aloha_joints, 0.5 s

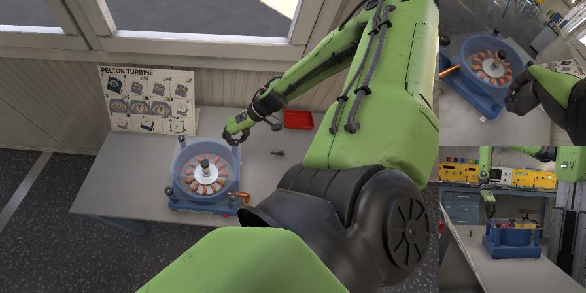R joints -54 114 109 11 65, 385 -333 177, 1 -5 -100, 54 84 -4, 17, tips 15 31 124, 24 62 126, 5 62 125, -10 41 57. Torso joints 758. Base. Head -37 57. Camera 105 -42 759, 43 -33 -84, -61 -80 0
[-0.951, 1.996, 1.910, 0.194, 1.137, 0.17, 0.015, 0.031, 0.124, 0.024, 0.062, 0.126, 0.005, 0.062, 0.125, -0.010, 0.041, 0.057, 0.758, 0.000, 0.000, 0.000, -0.651, 1.001]

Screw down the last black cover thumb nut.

[-0.910, 1.878, 1.979, 0.009, 1.333, 0.02, 0.018, 0.050, 0.117, 0.022, 0.050, 0.122, 0.005, 0.053, 0.120, -0.011, 0.042, 0.056, 0.757, 0.000, 0.000, 0.000, -0.650, 1.000]
